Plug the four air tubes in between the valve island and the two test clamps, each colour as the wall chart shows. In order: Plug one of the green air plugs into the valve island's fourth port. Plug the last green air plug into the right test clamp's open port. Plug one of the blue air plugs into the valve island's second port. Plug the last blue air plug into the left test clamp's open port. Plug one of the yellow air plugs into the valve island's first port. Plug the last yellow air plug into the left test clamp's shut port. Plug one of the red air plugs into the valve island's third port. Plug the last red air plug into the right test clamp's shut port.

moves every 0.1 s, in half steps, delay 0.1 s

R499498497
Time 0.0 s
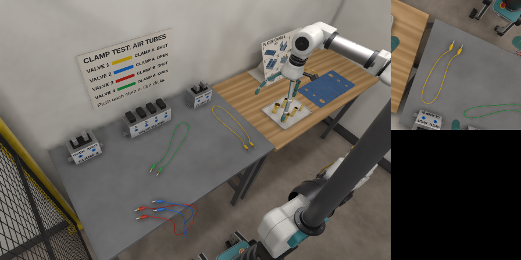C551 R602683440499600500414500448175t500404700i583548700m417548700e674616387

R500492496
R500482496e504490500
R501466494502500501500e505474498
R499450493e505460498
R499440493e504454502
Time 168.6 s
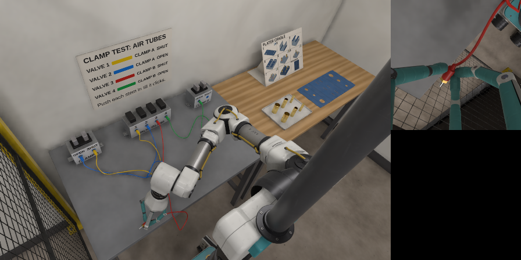C551 R475754332479595479570500429006t500480699i503502699m495502700e548691417

hold
R499496497
R499490497
R499480497
R502474501
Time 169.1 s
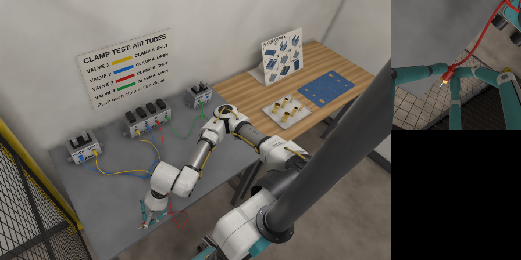C551 R475753332479595479570500429006t500480699i503502699m495502700e547690417

R509474515500506500500
R520482539500512500500
R533490571500522500500
R544498598501528498500
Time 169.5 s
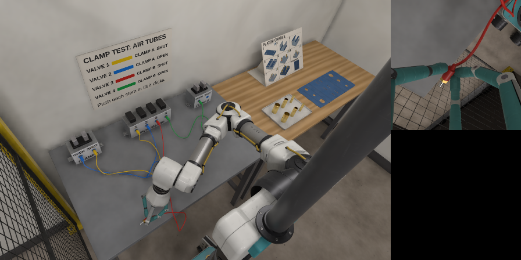C551 R477749336478595480567500426006t500480699i503502699m495502700e550688419

R552500612501532498500
R554502618501534498500
R553502620501534498500
R553502620501534498500
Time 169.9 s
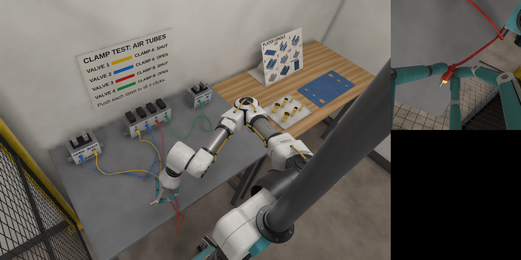C551 R486749356475596484552500415006t500480699i503502699m495502700e568687427

R553500620503534499500
R553500620503534499500
R553500620503534499500
R554502619501534498500
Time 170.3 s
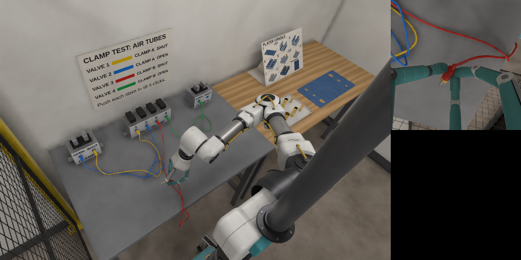C551 R495750377473596490534500406006t500480699i503502699m495502700e590684431

R554502619500534500500
R556502620500536500500
R555502621503536499500
R554502618501534498500
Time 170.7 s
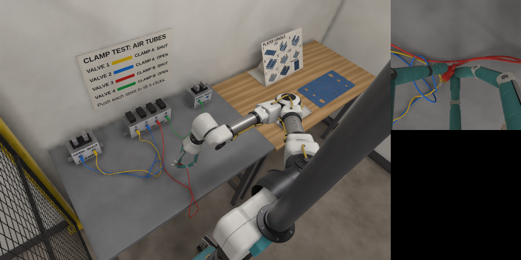C551 R505750399471596496513500401006t500480699i503502699m495502700e609681430

R553500620501534498500
R552498622500534500500
R552500622502534501500
R552500622503534499500
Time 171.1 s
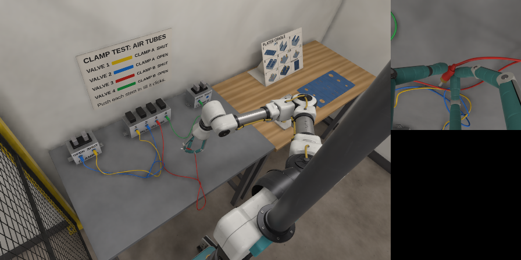C551 R514751421471596502493499400006t500480699i503502699m495502700e623678427

R552502622503536499500
R551502621501536498500e539478487
R552502619500536500500e535484487
R553500620501534498500e525486490
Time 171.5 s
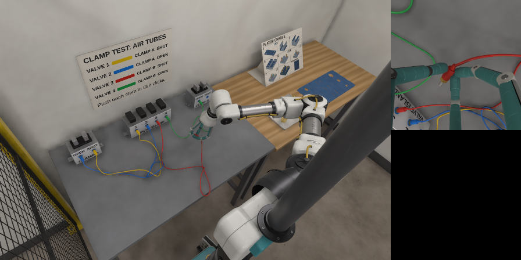C551 R523752443473596508472500404006t500480699i503502699m495502700e632675424

R553500620503534499500e520492491
R553500620503534499500e513494494
R553500620502534501500e507496497
R552500619500534500500e499494502
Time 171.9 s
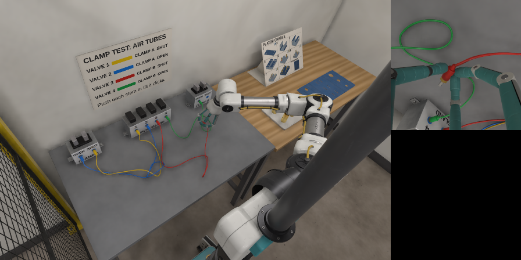C551 R532752464475596514453500412006t500480699i503502699m495502700e635673423

R552500619500536500500
R552498619501536498500
R552500619503534499500
R549502620503532499500
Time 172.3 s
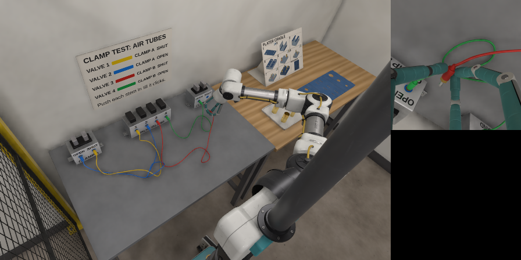C551 R541753486478596518436500423006t500480699i503502699m495502700e634672424

R535510611503528499500
R517516599503524499500t500511497i484491492m517491492
R495524578t500512496i482490491m519490491
R483528556503508499500t500514496i480489490m521489490
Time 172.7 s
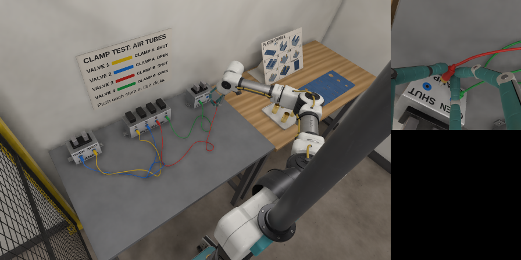C551 R547755506481596521424500435006t500480699i503502699m495502700e628674426

R481522533t500512496i483490491m519490491
R486512517t500509498i486491493m516492493
R493504507
R497500501
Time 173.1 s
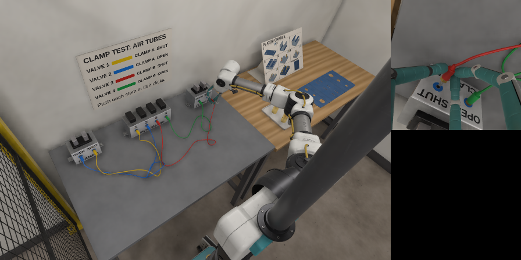C551 R544759512482596522423500436006t500480699i503502699m495502700e620676429

Rt500510497
R499496494500500500500
R500496496
hold
R499496497
hold
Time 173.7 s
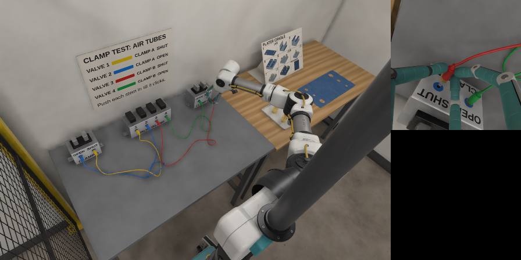C551 R544760512482596522423500436006t500480699i503502699m495501700e619677429

R497498498505502503500
R496500500508504505500
R496502500508504505500
R494502501
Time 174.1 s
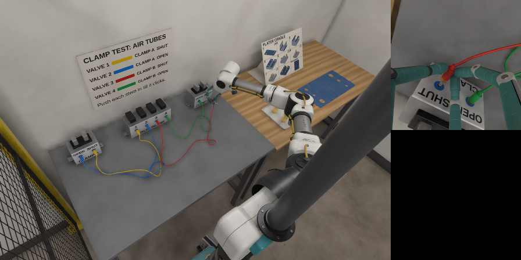C551 R544760513481595525422501437006t500480699i503502699m495501700e620677429

R495502504
R494502506
R495500504
R494498501
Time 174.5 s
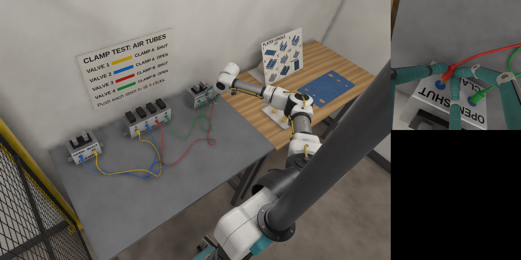C551 R543761514480594526422501438006t500480699i503502699m495501700e620678428

R494494501
R494494501
hold
Rt500511497i484491492m517492492
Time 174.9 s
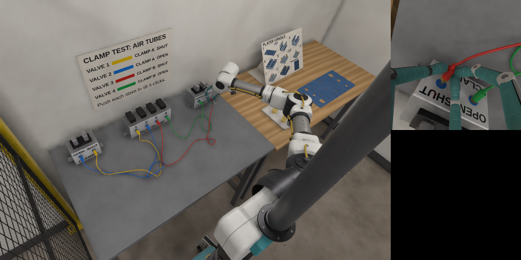C551 R542761515480594526422501438006t500480699i503501699m496501700e619678429

Rt500513496i482490491m519490491
Rt500514496i480489490m521489490
Rt500515495i479488489m522489489
hold
R497494501
R496494502
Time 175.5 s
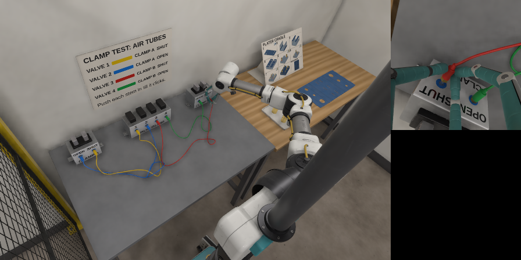C551 R542761515480594526422501438005t500481698i503502699m496501699e618678429

R492494505
R491496506
R491496506
hold
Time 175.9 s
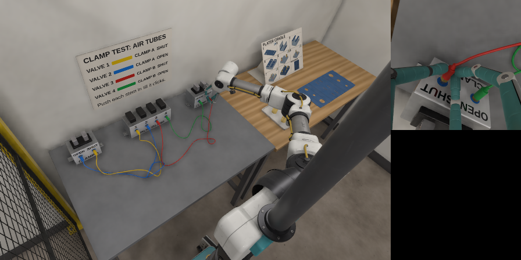C551 R541761516480594526422501438005t500481698i504502699m496501699e617678429

hold
hold
Rt500493500i504503500m496503500
Rt500494500
Rt500494499
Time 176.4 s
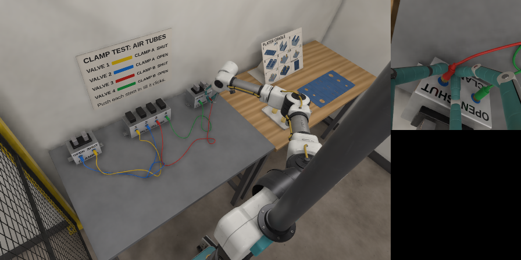C551 R541761516480594526422501438007t500480698i505502699m496502699e616678429

Rt500495500
Rt500498500m495502501
Rt500500501m493503502
Rm492503503
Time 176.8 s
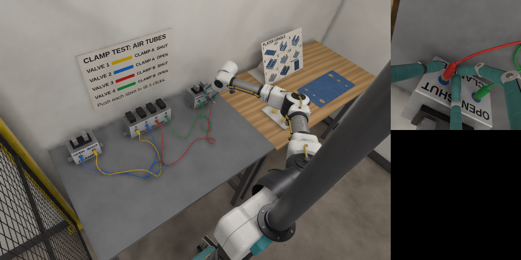C551 R541760517480594526422501438016t500473698i508505699m494504699e616678429

Rm492503503
Rt500501500m492503502
Rm493502501
Rm494501501
Rm495501500
Rm495501500
R497496498500498500500t500500501i498499500m503498500
R500494493497488498500t500502501i496498500
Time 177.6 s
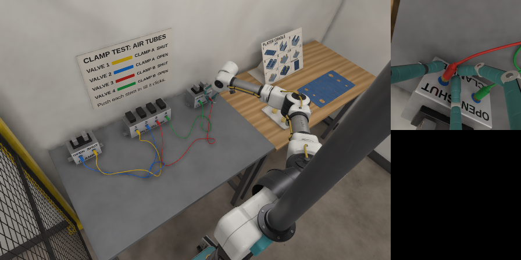C551 R541761516480594526422501438016t500474698i508505699m493504699e617678429

R505494489493476496500t500503501i496498500m503498500e491488503
R509494487493466493500t500504500i496498500m504498500
R513494484493462493500t500505500i497498500
R510494485493464493500t500505500
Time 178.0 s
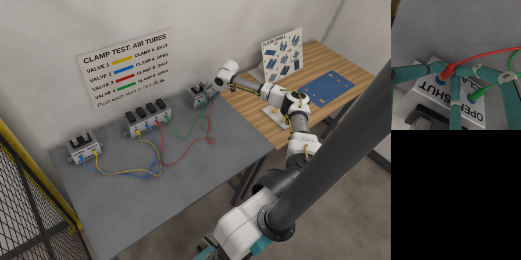C551 R542760515479595522429500429010t500477700i505503700m494502700e616677430

R509496487494468494500t500501500i497499499
R509498489496478495500t500506498i490495496m511495496
R509500494498488496500t500508497i489494495m513494494
R507500497t500508498m513495495
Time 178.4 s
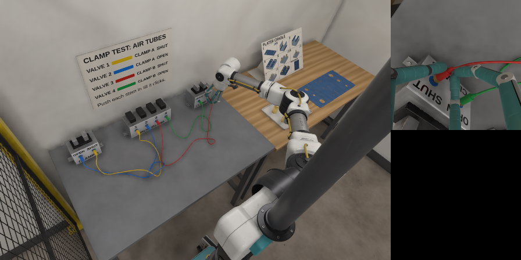C551 R543760513479597514444500417008t500479700i503502700m494501701e614676430

R503500499i490495496m514496495
R498498503i491496496m513497495
R497498505
R493496507i490495496
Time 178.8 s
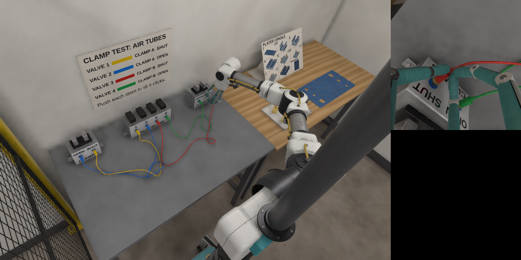C551 R544761514479597513446500416004t500484698i502501700m494499700e614676430

R490496508m513496495
R487494509
R486494510
R485492509t500504499i487493494m514494494
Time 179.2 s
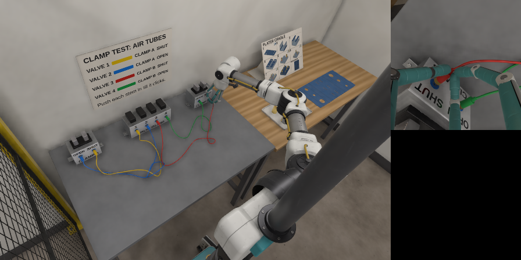C551 R544761514480597513446500416003t500485698i503502700m495501700e611676431

R484492511t500504499i486492494m515492494
R482490510t500505499i484490493m516491493
R482490510t500506498i483490492m518490492
R482490510t500507498i481489491m519490491
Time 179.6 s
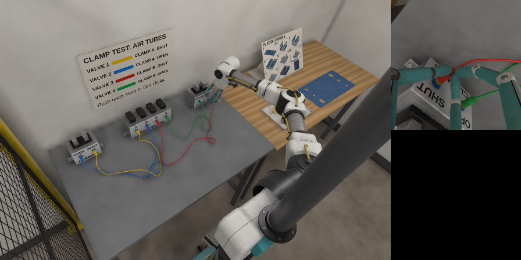C551 R544760515480597512445500416002t500486698i504502700m496501700e610676431

Rt500509497i480488490m520489490
R488492504
R489492502
R493494496
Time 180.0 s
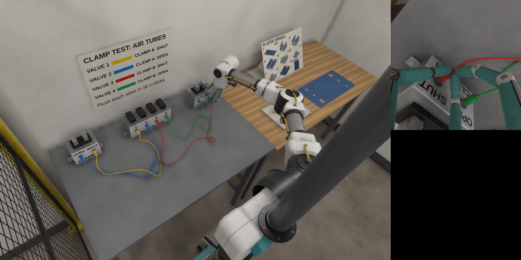C551 R543760516480597512445500416002t500486698i504502700m497501700e609676431

R499494490
R500494488
R501494491502498501500
R500494493
